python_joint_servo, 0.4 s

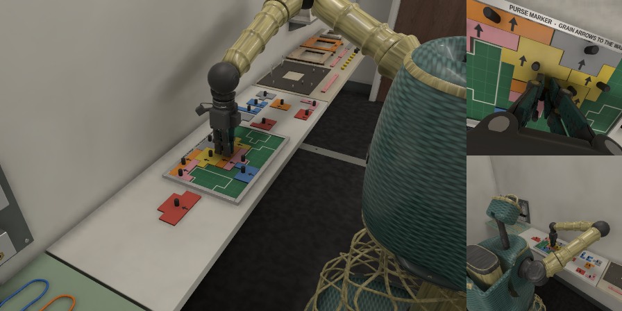R joints 114 31 65 118 103 70 -93, 611 -24 36, 0 0 -100, -11 -99 0, 12. Torso joints 505. Camera 242 836 657, 30 -76 -57, -93 -37 1
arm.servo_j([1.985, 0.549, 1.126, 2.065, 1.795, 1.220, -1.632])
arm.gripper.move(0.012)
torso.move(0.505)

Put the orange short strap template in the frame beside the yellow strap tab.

arm.servo_j([1.983, 0.549, 1.125, 2.064, 1.793, 1.219, -1.633])
arm.gripper.move(0.007)
